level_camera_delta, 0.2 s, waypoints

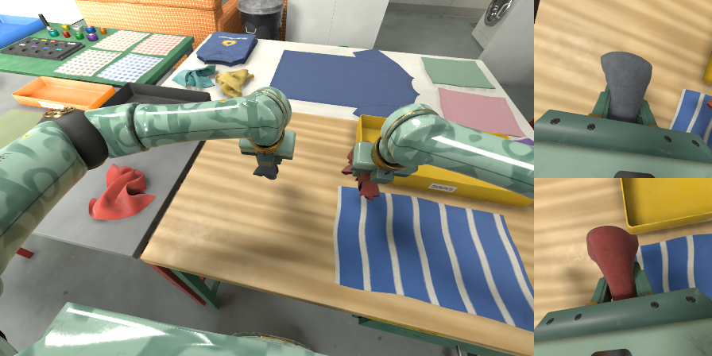R 234 421 345, 7 91 40, 99 0 -17, 32. L 8 421 391, 6 91 40, 99 0 -15, 34. Base. Head 10 52. Camera 1405, 0 79 62, 100 0 0

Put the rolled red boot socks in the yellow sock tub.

R501500500500500500499 L501500500500500500499 B501491499
